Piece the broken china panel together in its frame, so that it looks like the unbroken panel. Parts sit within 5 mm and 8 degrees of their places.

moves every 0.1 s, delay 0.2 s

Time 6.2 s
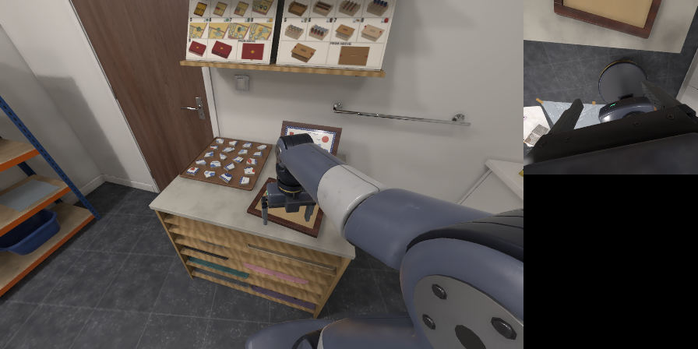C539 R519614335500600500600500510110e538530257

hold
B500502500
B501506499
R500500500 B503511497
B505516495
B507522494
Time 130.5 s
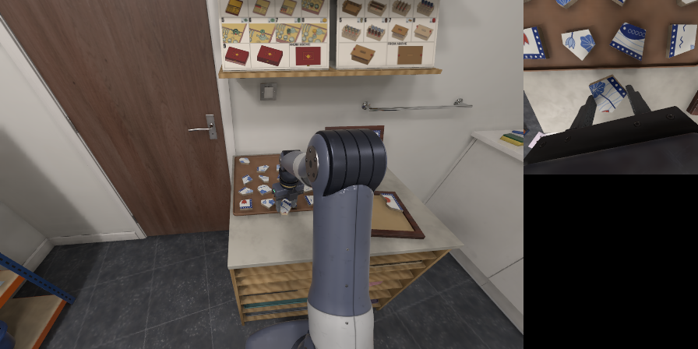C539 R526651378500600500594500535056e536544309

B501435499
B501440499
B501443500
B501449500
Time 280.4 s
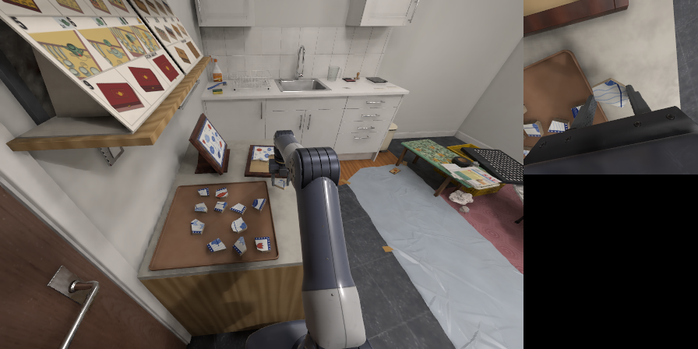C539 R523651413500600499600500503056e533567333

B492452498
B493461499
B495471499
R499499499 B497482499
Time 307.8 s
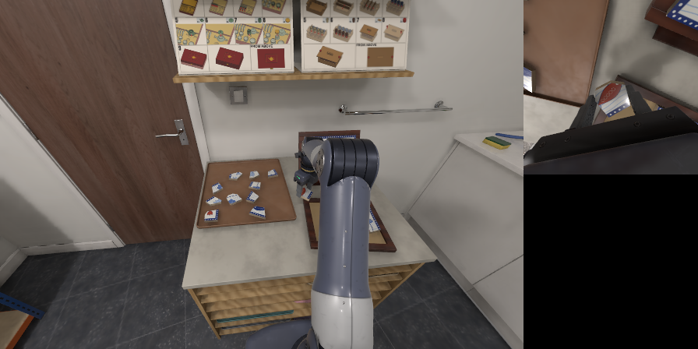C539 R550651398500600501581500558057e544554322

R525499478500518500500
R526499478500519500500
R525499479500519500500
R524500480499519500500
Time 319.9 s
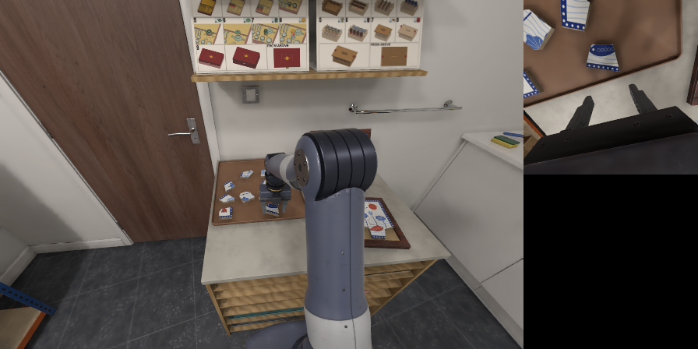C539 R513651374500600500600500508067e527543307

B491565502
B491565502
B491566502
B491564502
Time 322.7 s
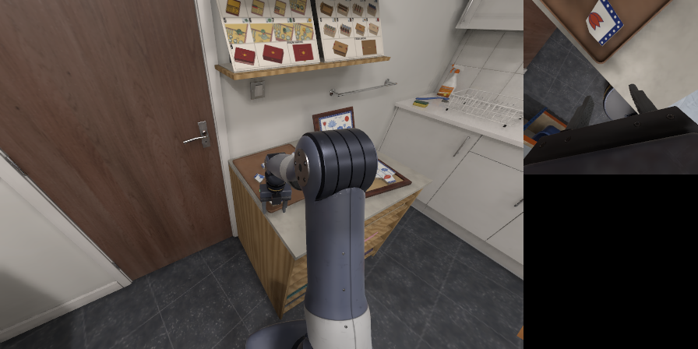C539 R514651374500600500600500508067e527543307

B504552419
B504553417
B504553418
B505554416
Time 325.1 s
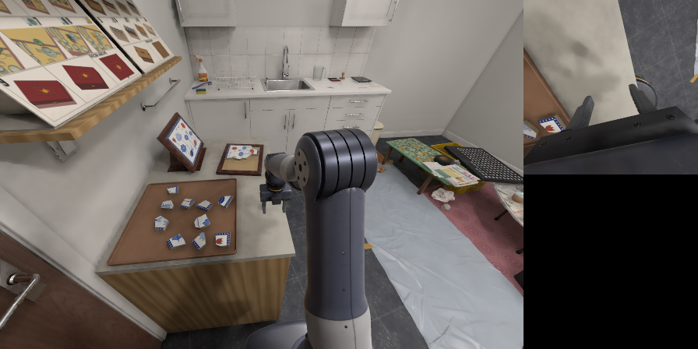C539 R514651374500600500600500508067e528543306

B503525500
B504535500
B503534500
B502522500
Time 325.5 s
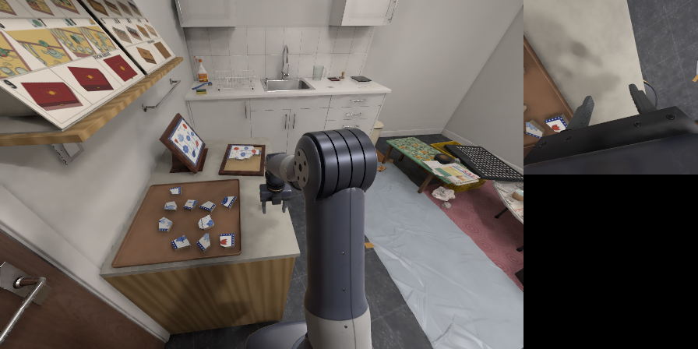C539 R514651374500600500600500508067e527543306

hold
hold
hold
hold
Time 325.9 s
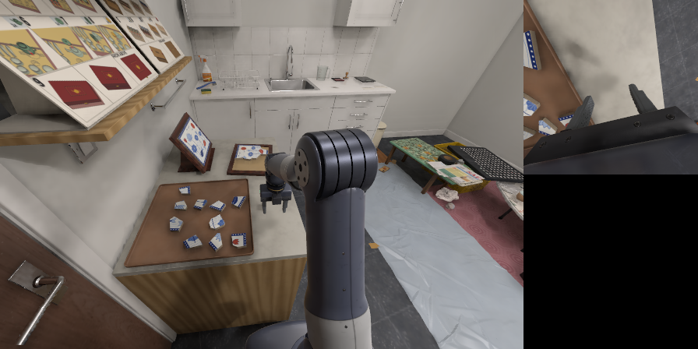C539 R514651374500600500600500508067e528543306

hold
hold
hold
R497499499
R491499498500499500500
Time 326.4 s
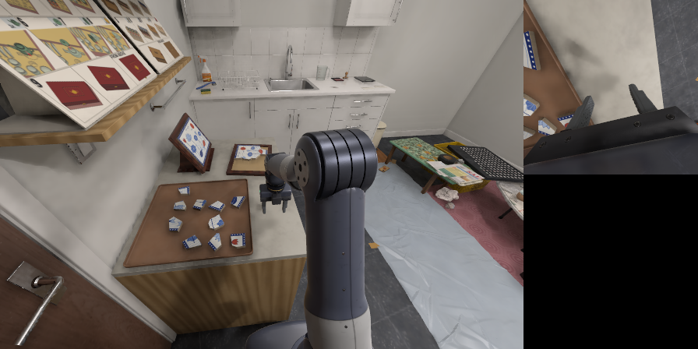C539 R514651374500600500600500508067e527543307

R482499498500498500500
R473498498500497500500
R463499498500496500500
R455499497500495500500
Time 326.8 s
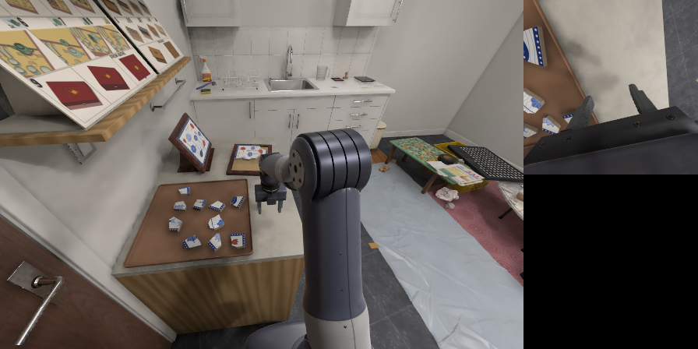C539 R506651373501600500599499510067e524544307

R452500496500495500500
R452499496500495501500
R452500497500495501500
R452501497500495501500
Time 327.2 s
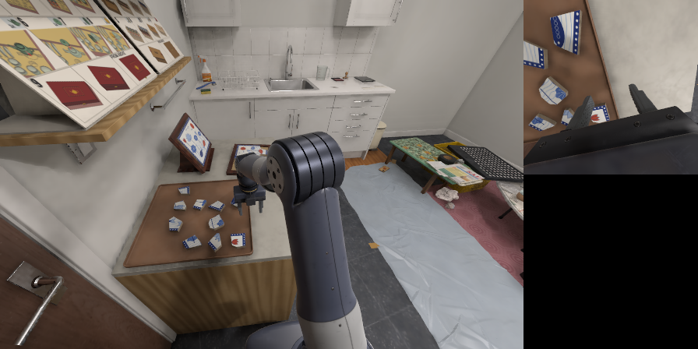C539 R485651372501600500598499518067e515546308

R453500497500495501500
R453499497500495500500
R452500496500495500500
R451501496500495501500
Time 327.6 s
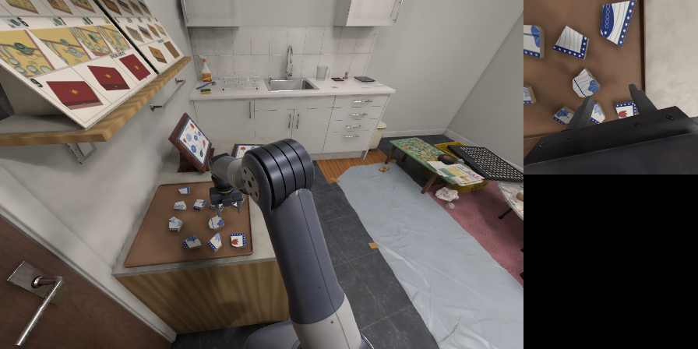C539 R464651371501600500597499525067e505551309

R451503497501495501500
R450505497501495501500
R451506498500495500500
R453505499500495500500
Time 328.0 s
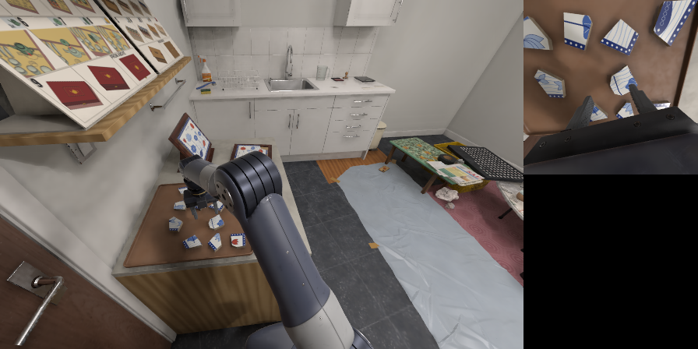C539 R442652370501600500594499533067e493560311

R461505498500496501500
R467505497
R472507497
R478509497
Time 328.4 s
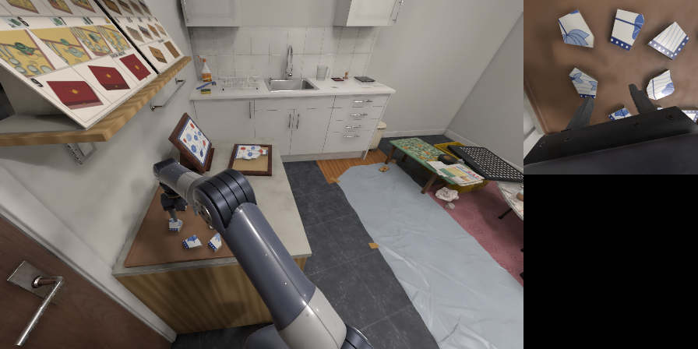C539 R423655369501600500592499538067e482571313

R483510498
R488509499
R493508499
R498506500
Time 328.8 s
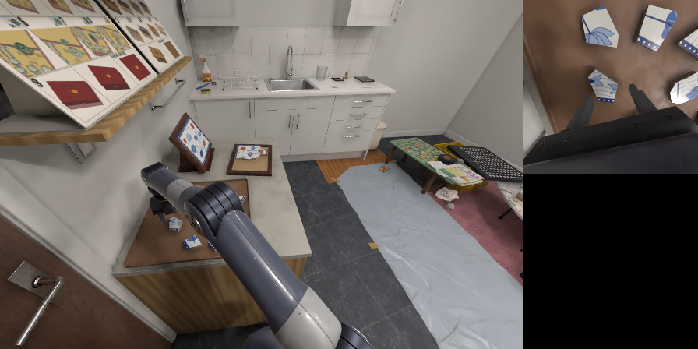C539 R415660368501600500593499538067e477579314

R500503500
hold
hold
R501499499
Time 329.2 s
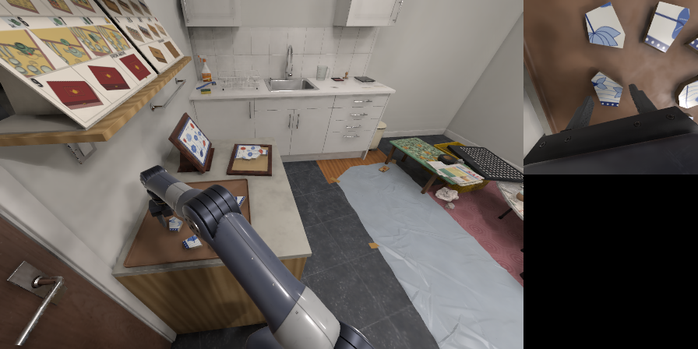C539 R414662369500600500593500538067e476581315

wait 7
R501500500
R501501500
R501503501
R500504501
R500504501
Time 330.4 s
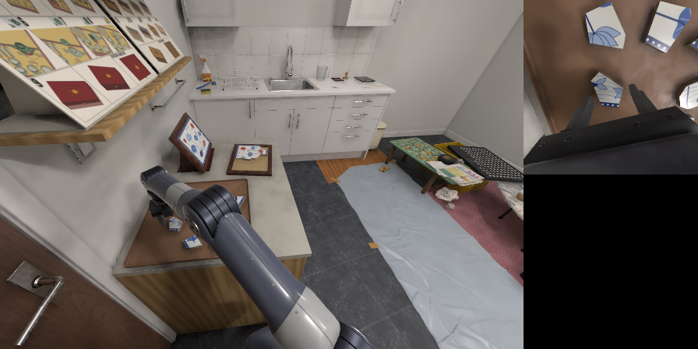C539 R414663369500600500593500538067e476581315

R500504500
R500505499
R500504499
R501502499
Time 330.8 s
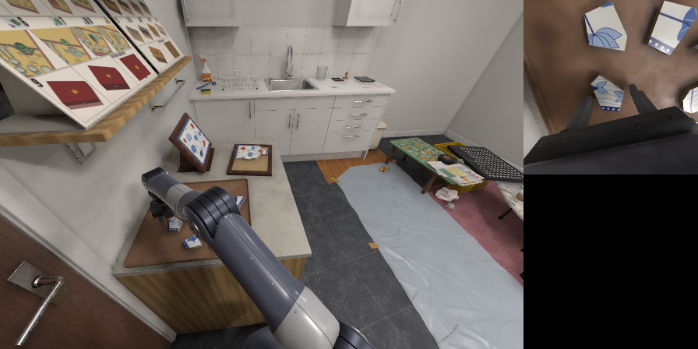C539 R414665369500600500593500538067e475583315

hold
hold
R501499500
hold
hold
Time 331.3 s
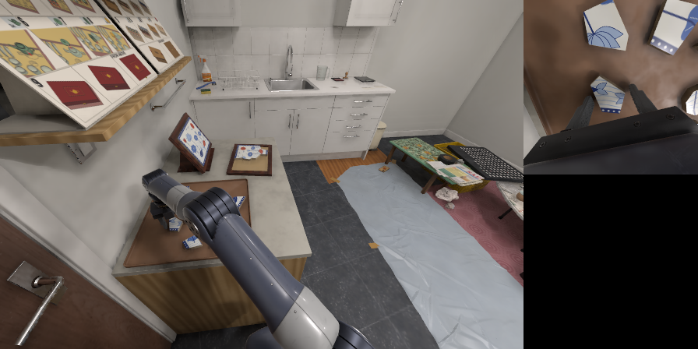C539 R414666369500600500593500538067e475584316

R501499499
hold
hold
R501499499
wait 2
R501499499500499500473
hold
R501499499500500500500
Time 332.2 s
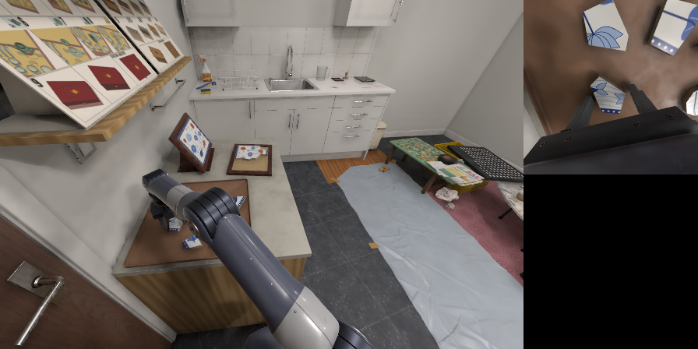C539 R414666369500600500592500538062e475584316

hold
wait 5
R501498499
R501497499
R501496499
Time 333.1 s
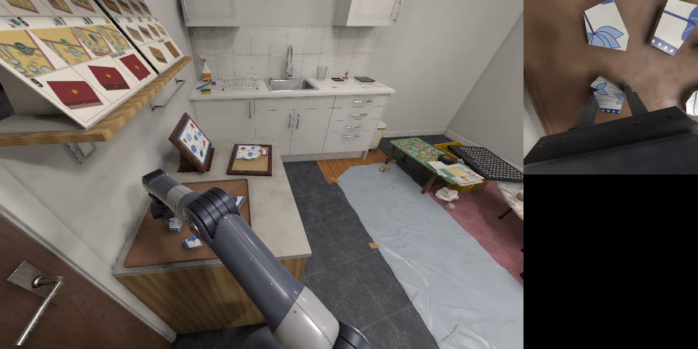C539 R414666369500600500592500538050e475584316

R501494499
R500491500
R500488500
R501485500
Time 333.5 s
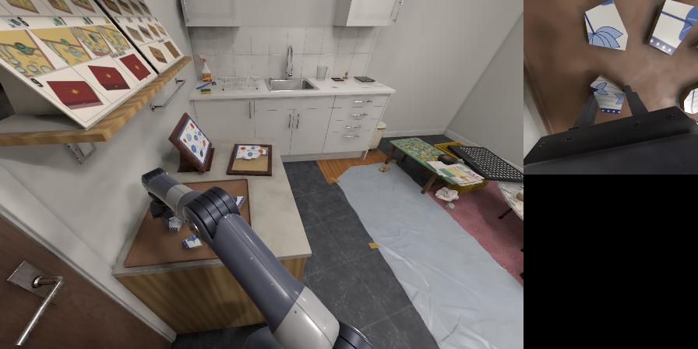C539 R414664369500600500592500538050e475583315

R504483500
R508482500
R513481501
R521484501
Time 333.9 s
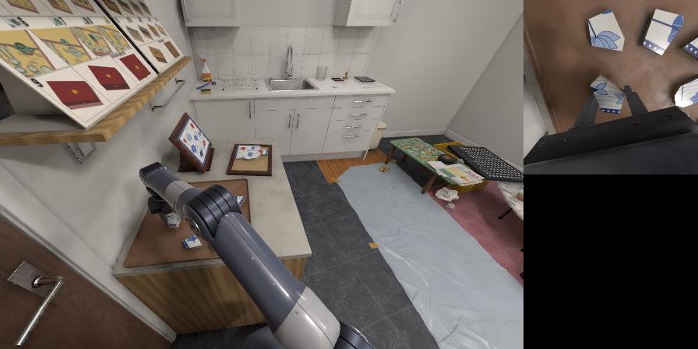C539 R415657370500600500592500538050e477579315

R529487501
R534489502
R538491503
R543493504
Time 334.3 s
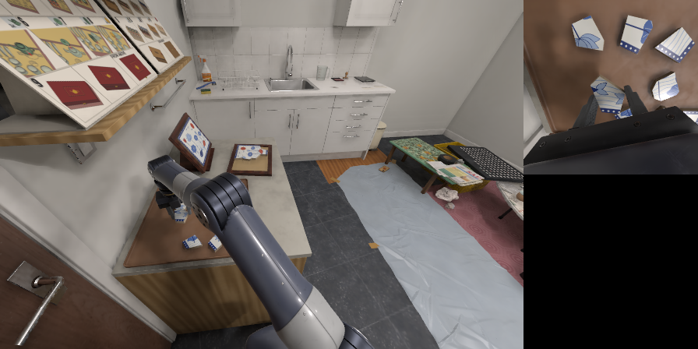C539 R426652371500600500592500539050e484569313

R546495504500501500500
R549497503
R548498502
R547499502
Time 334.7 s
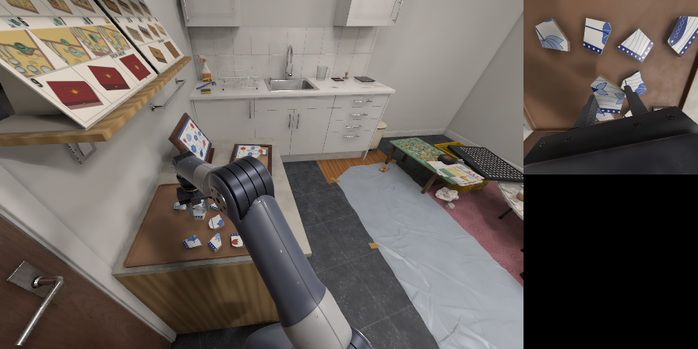C539 R446650373500600500593500538050e495558312

R547499502
R546500503
R547501503
R546500503500501499500
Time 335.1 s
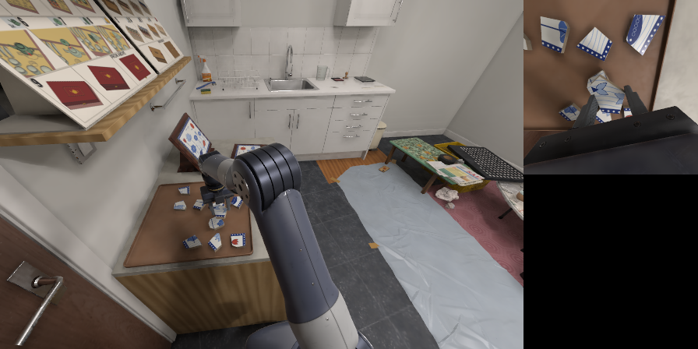C539 R466650374500600500593500538050e506552311

R547498503
R547498502
R547498501
R547499502
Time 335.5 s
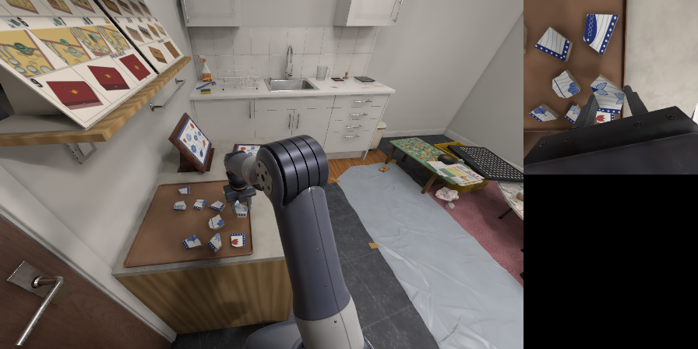C539 R486650376500600500593500537050e515547310

R548499503
R546498502
R544497501500501500500
R541498501
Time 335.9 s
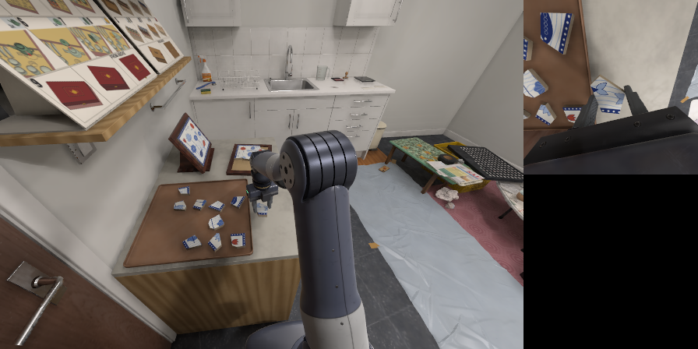C539 R507650377500600500593500537050e525545308

R536500501
R528501500
R520501500
R513500500
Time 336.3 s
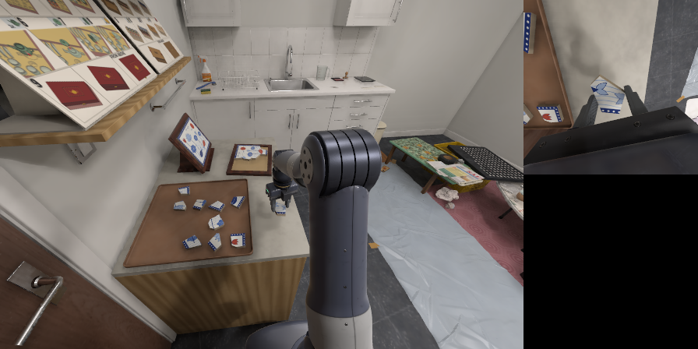C539 R522650377500600500593500536050e531544308

R507499500
R503499499
hold
hold
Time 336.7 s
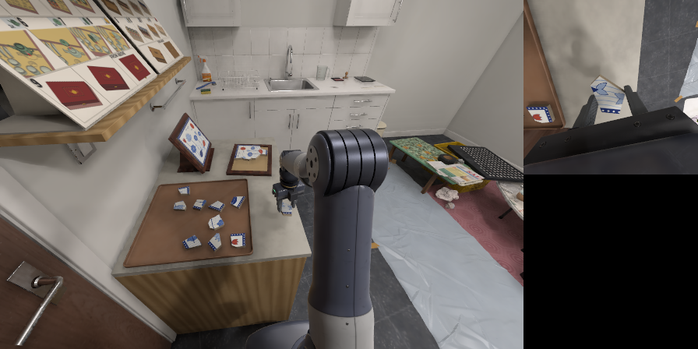C539 R526651378500600500593500536050e532544308

hold
B501493501
B501479503
B502466504
B503462504
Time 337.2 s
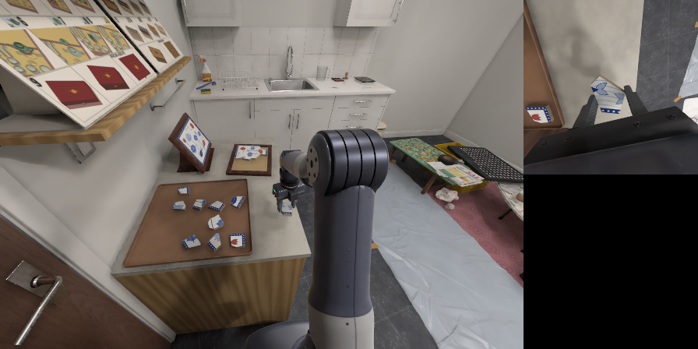C539 R527650378501600500593499536050e534544308

B502470503
B501486502
B500495504
B500495509
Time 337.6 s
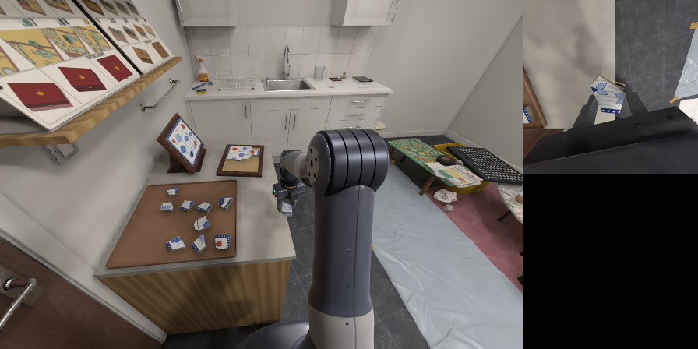C539 R526651378500600500593500536050e531544308

B500490515
B500485522
B501481529
B501477536
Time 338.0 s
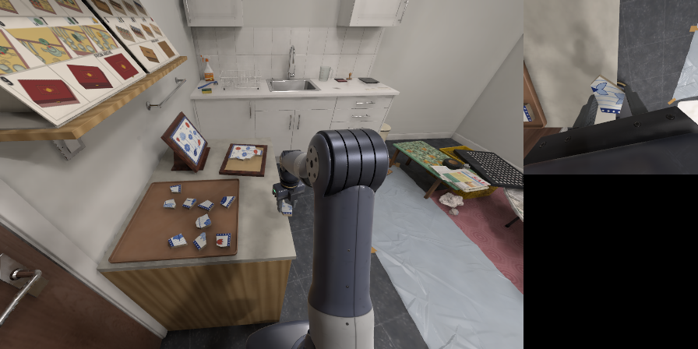C539 R526651378500600500593500536050e533544308

B501473541
B501469547
B502464553
B502462557
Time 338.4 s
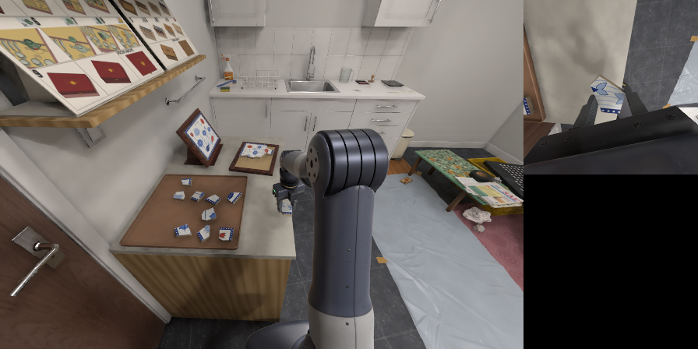C539 R526650378501600500593500536050e533544308

B502459563
B503456567
B503453571
B503451574
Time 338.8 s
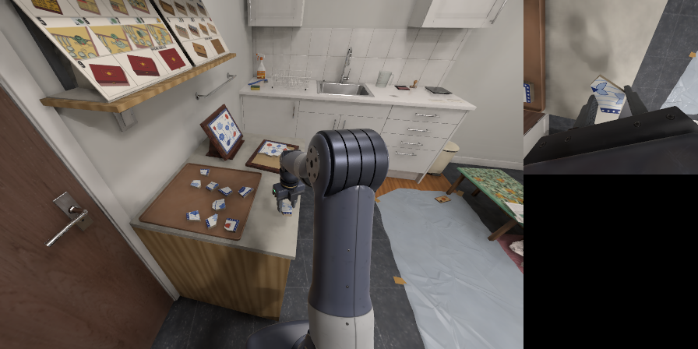C539 R526650378501600500593499536050e533544309

B503450576
B504448580
B504446581
B504446581
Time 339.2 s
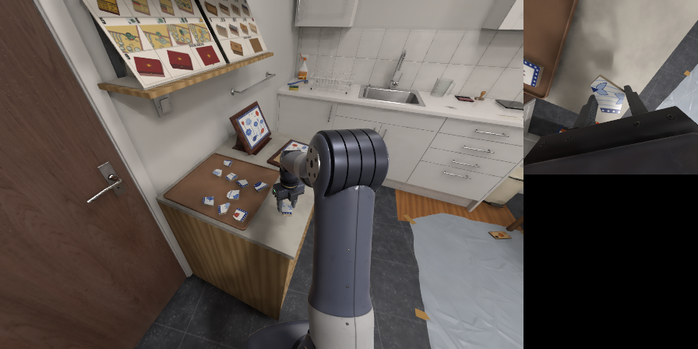C539 R526650378501600500593500536050e533544309

B504445585
B504446583
B504446581
B504446581
